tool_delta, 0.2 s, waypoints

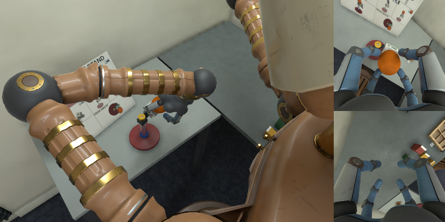R 671 705 790, 0 100 0, -86 0 -51, 70, tips 0 -45 179, 45 0 179, 0 45 179, -45 0 179. L -19 722 574, -42 82 39, -39 -55 74, 76, tips 0 48 179, 48 0 179, 0 -48 179, -48 0 179. Camera 973, 0 80 60, 100 0 0

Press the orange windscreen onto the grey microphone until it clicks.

R500500500500500500501t500500500i500500500m500500500r500500500 L500500499500500500499t500500500i500500499m500500500r500500500
